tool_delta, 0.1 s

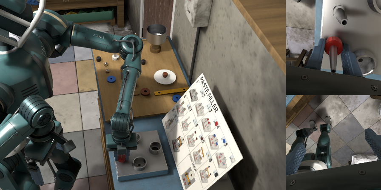R -227 838 567, 0 100 0, -30 0 -95, 110. L -46 1164 820, 0 100 1, 99 0 10, 30. Base. Camera 1227, 2 71 71, 100 -3 0

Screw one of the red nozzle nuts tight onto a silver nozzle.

R500500500 L501500499500501466510 B500500500
